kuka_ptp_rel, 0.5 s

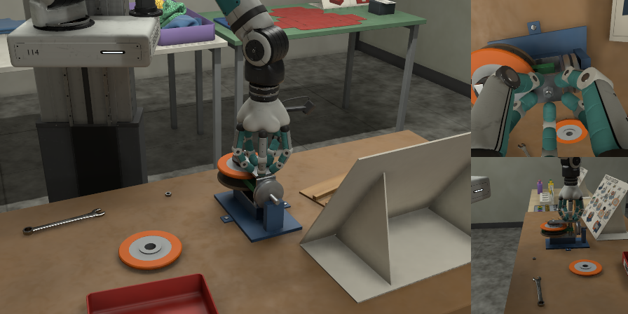R joints -54 47 92 0 41 93, 405 468 130, 0 0 -100, 77 -64 0, 32, tips 0 -24 147, 23 -8 147, 14 20 147, -14 19 147, -23 -7 147. Torso joints 861. Camera 1439 381 664, -89 3 -45, 3 100 1

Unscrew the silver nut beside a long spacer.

PTP_REL {A1 0.07, A2 -0.17, A3 0.25, A4 0.00, A5 -0.32, A6 54.02}
